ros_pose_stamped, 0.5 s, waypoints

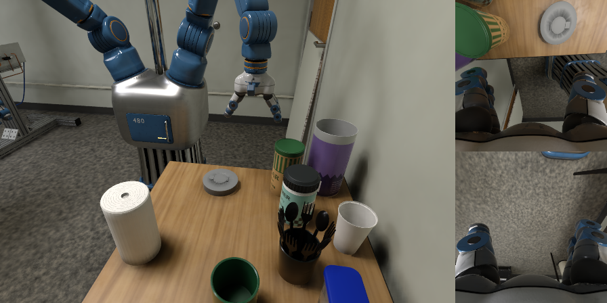R 514 -298 246, 0 0 -100, 0 100 0, 115, tips 0 -72 116, 15 70 117, -15 70 117. L 346 417 225, 0 0 -100, 0 -100 0, 115, tips 0 72 116, 15 -71 117, -15 -71 117. Camera 996 445 507, -83 -13 -54, -15 99 0
right_pose: {position: {x: 0.5136, y: -0.2984, z: 0.2463}, orientation: {x: 0.000, y: -1.000, z: 0.000, w: 0.000}}
right_gripper: {position: 0.1146}
right_thumb: {thumb_x: 0.0000, thumb_y: -0.0716, thumb_z: 0.1158}
right_index: {index_x: 0.0153, index_y: 0.0704, index_z: 0.1174}
right_middle: {middle_x: -0.0153, middle_y: 0.0704, middle_z: 0.1174}
left_pose: {position: {x: 0.3460, y: 0.4168, z: 0.2252}, orientation: {x: -1.000, y: 0.000, z: 0.000, w: 0.000}}
left_gripper: {position: 0.1146}
left_thumb: {thumb_x: 0.0000, thumb_y: 0.0720, thumb_z: 0.1156}
left_index: {index_x: 0.0152, index_y: -0.0707, index_z: 0.1173}
left_middle: {middle_x: -0.0152, middle_y: -0.0707, middle_z: 0.1173}

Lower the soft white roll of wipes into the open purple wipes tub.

right_pose: {position: {x: 0.5140, y: -0.2984, z: 0.2459}, orientation: {x: 0.000, y: -1.000, z: 0.000, w: 0.000}}
left_pose: {position: {x: 0.3728, y: 0.3968, z: 0.2294}, orientation: {x: -0.998, y: 0.063, z: 0.001, w: 0.006}}
